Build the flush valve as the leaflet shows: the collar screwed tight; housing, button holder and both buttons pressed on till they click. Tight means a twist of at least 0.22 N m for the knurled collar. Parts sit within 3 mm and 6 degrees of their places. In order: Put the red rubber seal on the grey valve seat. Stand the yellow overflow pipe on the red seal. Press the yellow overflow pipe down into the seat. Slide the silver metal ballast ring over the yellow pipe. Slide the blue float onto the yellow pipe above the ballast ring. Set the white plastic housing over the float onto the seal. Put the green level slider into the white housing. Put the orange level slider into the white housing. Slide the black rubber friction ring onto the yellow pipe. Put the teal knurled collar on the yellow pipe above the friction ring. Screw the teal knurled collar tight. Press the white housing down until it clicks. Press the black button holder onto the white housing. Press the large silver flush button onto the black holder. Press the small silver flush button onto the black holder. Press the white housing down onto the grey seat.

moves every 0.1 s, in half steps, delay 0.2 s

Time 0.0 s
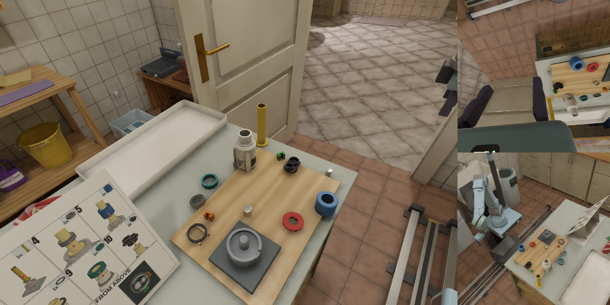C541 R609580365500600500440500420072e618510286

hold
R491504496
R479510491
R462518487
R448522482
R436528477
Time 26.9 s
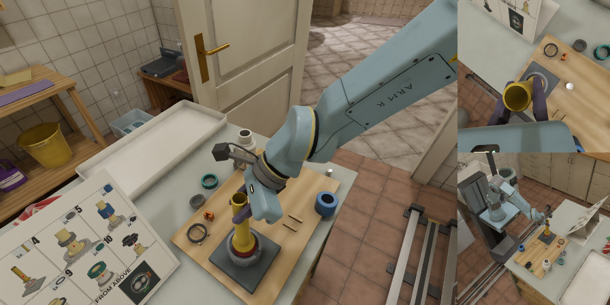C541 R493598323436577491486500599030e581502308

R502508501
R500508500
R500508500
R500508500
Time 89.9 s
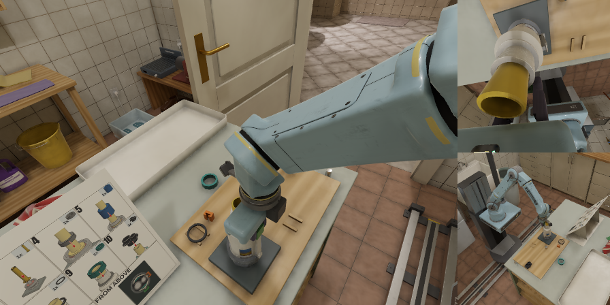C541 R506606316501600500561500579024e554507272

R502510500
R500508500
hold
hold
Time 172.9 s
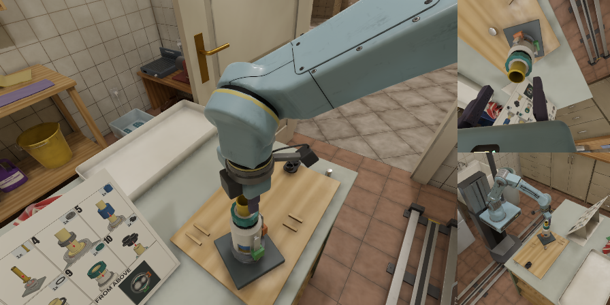C541 R502586314500600500550500413072e573500294

R506502507500466500500
R506500507500464500500
R508500508500464500500
R508500508500464500500
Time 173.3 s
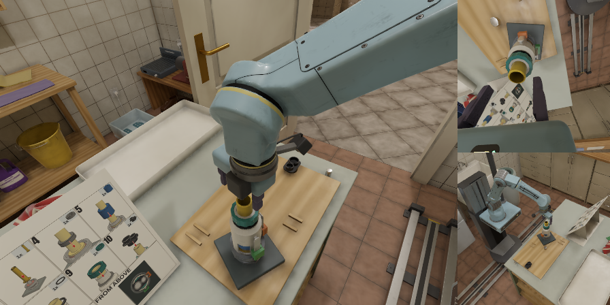C541 R504587315500600500571500430072e574500296

R508500508500464500500
R506500507498464500500
R506500509500466500500
R504500509500466500500
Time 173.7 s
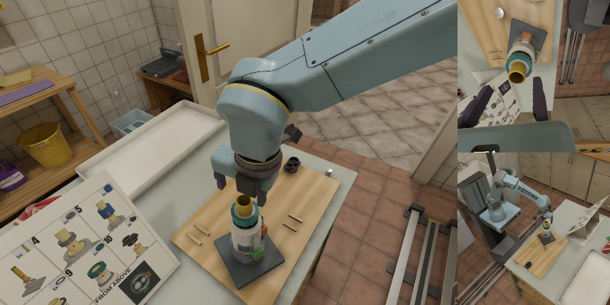C541 R506587317500600500588500452072e576500298

R504500509500464500500
R503500512500464500500
R501502512500466500500
R499502511500464500500
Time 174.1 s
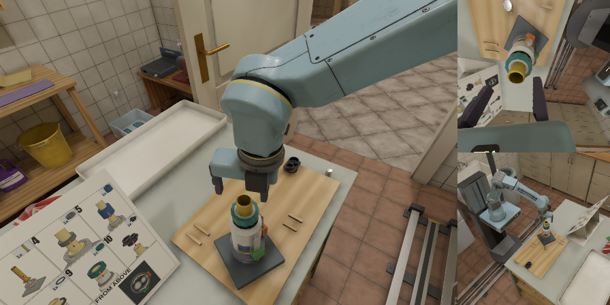C541 R507587319500600500598500478072e578500300

R498502509500464500500
R499502511500464500500
R499502513500464500500
R499502513498466500500
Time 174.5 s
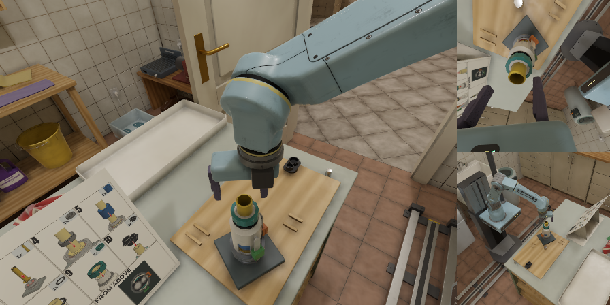C541 R507587321500600500600500501072e578501303

R501502510498466500500
R501504510500466500500
R500504508500466500500
R500512506500472500500
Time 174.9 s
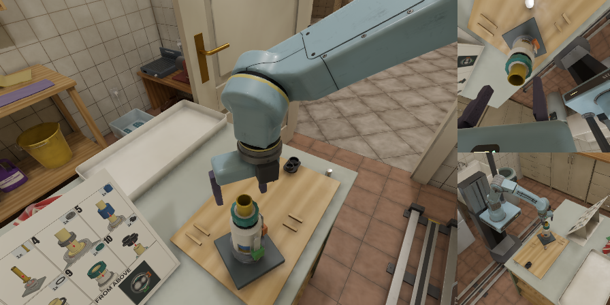C541 R507587323500600500596500528072e579503306

R499522504500482500500
R499530502500490500500
R497532503
R498526500
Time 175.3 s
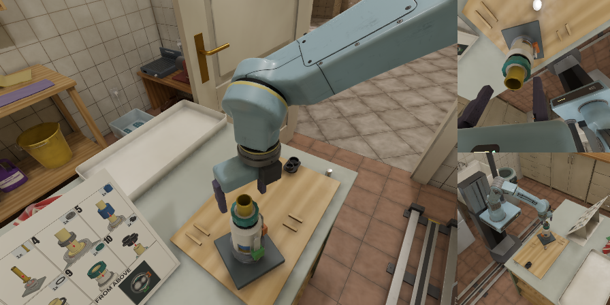C541 R506590325500600500588500547072e578504309

R498520499
R500510498
hold
hold
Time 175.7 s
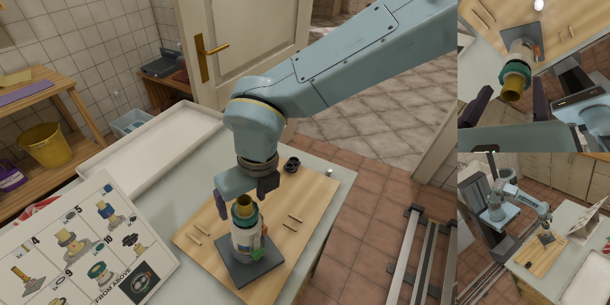C541 R506596325500600500587500549072e576507311

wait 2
R500504500
R500508500
R500514498
R499518496
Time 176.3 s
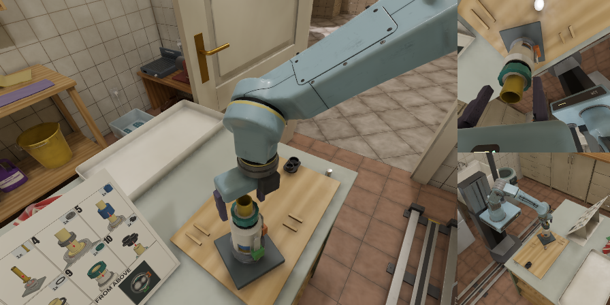C541 R506597325500600500587500549072e576507311

R500516498
R498514500
R498510500
R498508499
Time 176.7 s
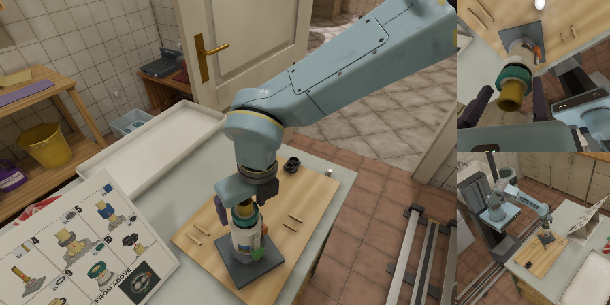C541 R506600324500600500587500549072e575508312

hold
hold
hold
R498500499502502501460
R498502499502502501460
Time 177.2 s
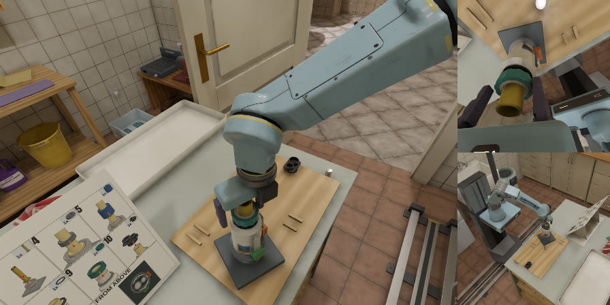C541 R505602324500600500587500549072e574509312

R497502497500500500460
R498502499500500500460
R498500499500500500460
R500500500500500500490
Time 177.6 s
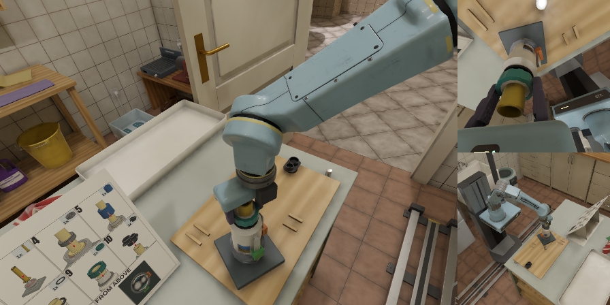C541 R505602324500600501588500548055e574509312

R500500500500500500490
R500500500500500500490
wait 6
R500498500
hold
R500498498
hold
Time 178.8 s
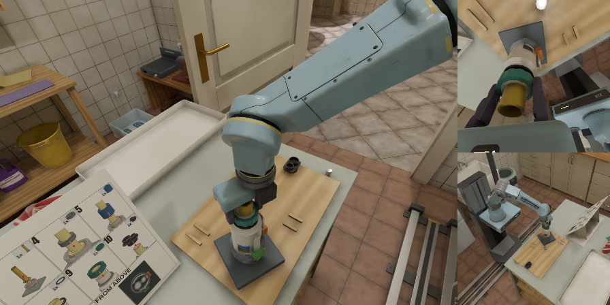C541 R505602324500600501588500548054e574509312

hold
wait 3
R502498500498502500500
R501496498498506500500
R501494498500508500500
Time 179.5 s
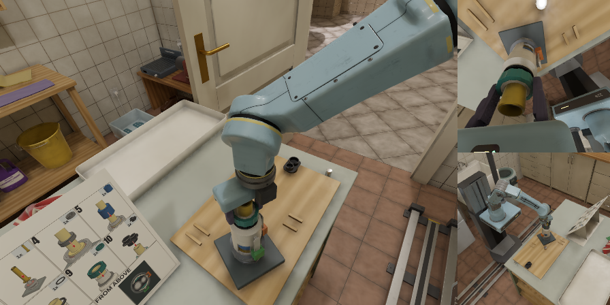C541 R505602324500600501588499548054e574508312

R501496498500510500500
hold
hold
hold
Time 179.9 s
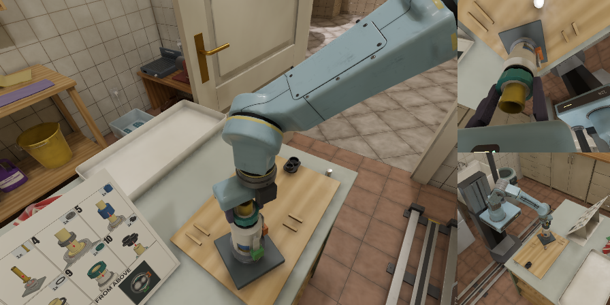C541 R505601323500600501590500543054e574508311

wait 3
R500500498
R500502498
R500504498
hold
R500502500
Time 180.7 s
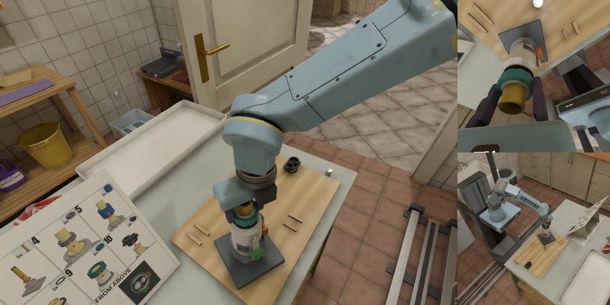C541 R505601323500600501591500542054e574508311

hold
R502502500
R502502500
hold
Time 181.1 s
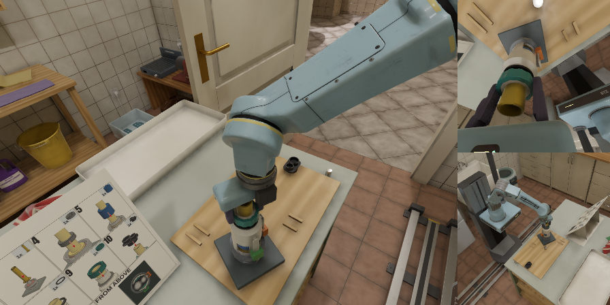C541 R505602323500600501591500542054e574508311

R500502500
hold
R500504500
hold
R500506500
R500506500
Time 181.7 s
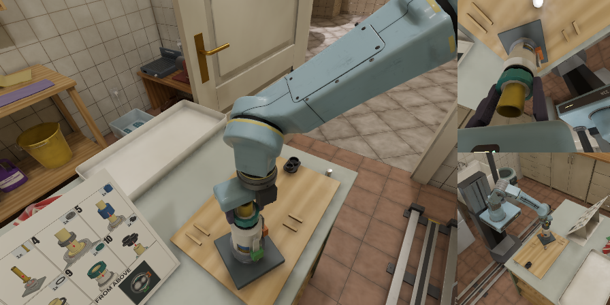C541 R505602323500600501591500542054e574508311

R500508500
hold
R500500500
hold
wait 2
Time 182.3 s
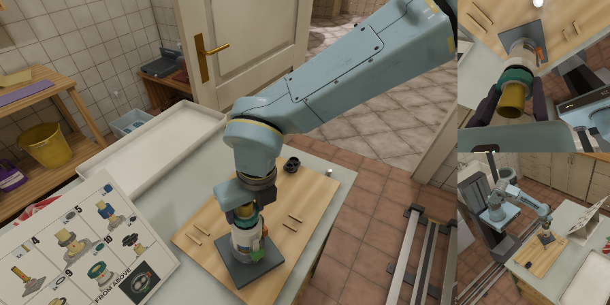C541 R505602323500600501591500542054e574508311

hold
hold
hold
R498502500
R498504500
hold
R500506500
R500508500
hold
R500510500
hold
R500510502
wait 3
R500512500
hold
R500514500
R502516500
R500518500
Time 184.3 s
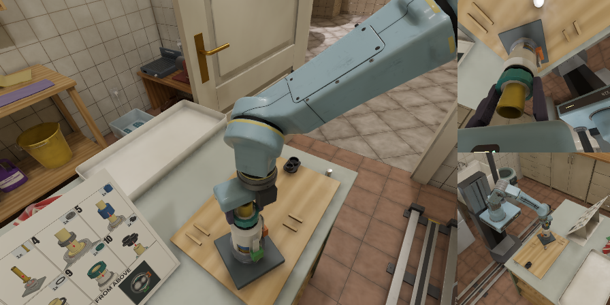C541 R505602323499600501591501542054e574508311

R500518502
hold
hold
hold
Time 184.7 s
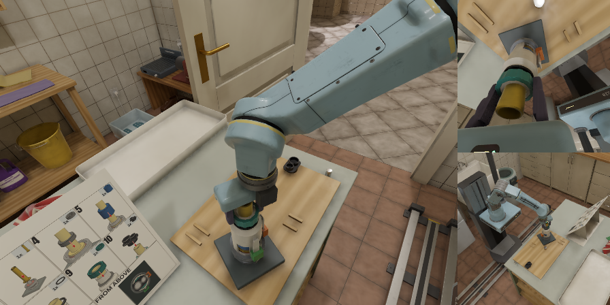C541 R505603323499600500591501542054e574508312

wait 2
R502512501
R502510501
R502506501
R500504502
R500502502
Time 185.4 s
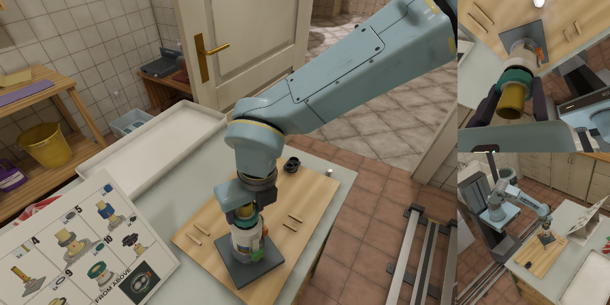C541 R505603323499600500591501542054e574508311

R502500501
R502500500
R500498500
R500496500
hold
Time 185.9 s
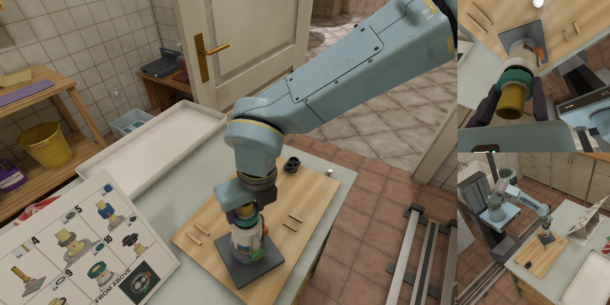C541 R505603324499600500591500542054e574508311

R502498500
hold
hold
hold
hold
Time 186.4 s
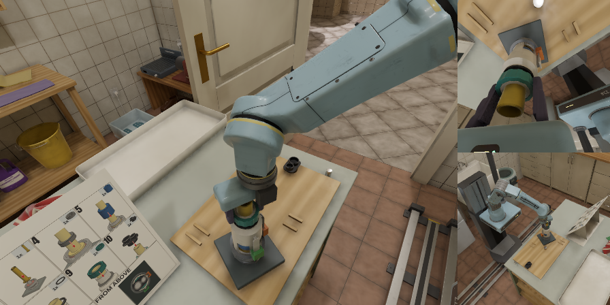C541 R505602323499600501591500542054e574508311

R502498500
R501494498
R500490498
R500490498
R500490500
R500490500
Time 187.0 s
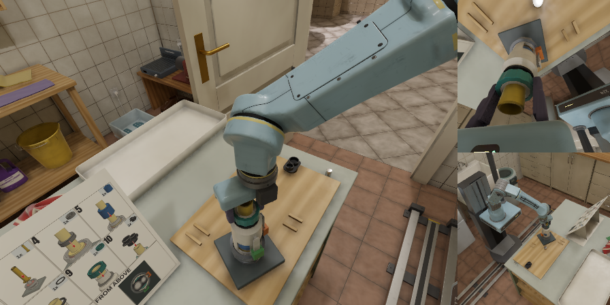C541 R505601323500600501591500542054e574508311

R500490500
R498492500
R499494502
R499496502
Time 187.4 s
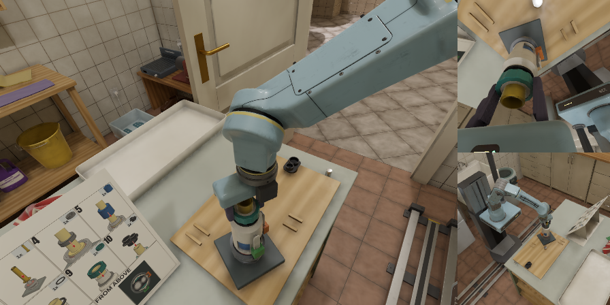C541 R505599323500600501591500542054e575507310

R500496500
hold
hold
hold
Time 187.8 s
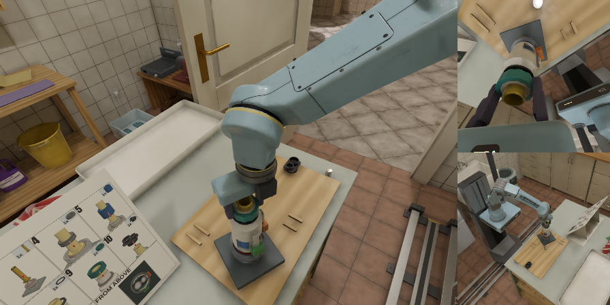C541 R505598324500600501591500542054e575507310

hold
R500502500
R500504500498500500500
R500506500
R499506502
R500506500
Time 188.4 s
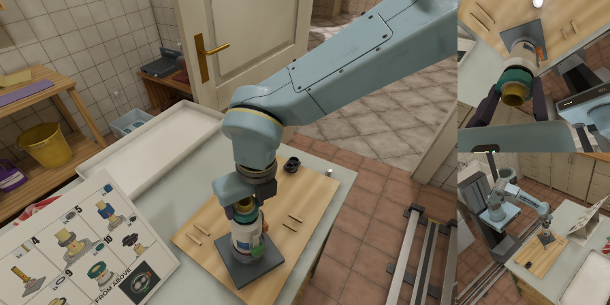C541 R505598323500600500591500542054e575507310

R502506500
R502504500
R500502500
R500502500
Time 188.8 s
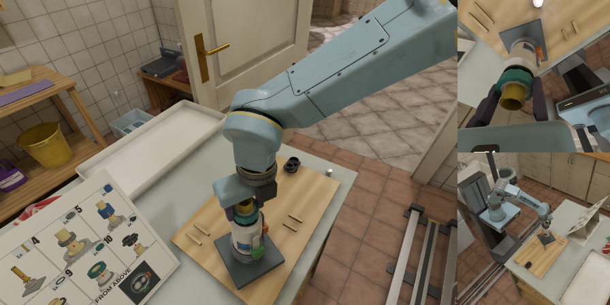C541 R505600323500600500591500542054e574507311

R500502500
R500502500
hold
R500502500
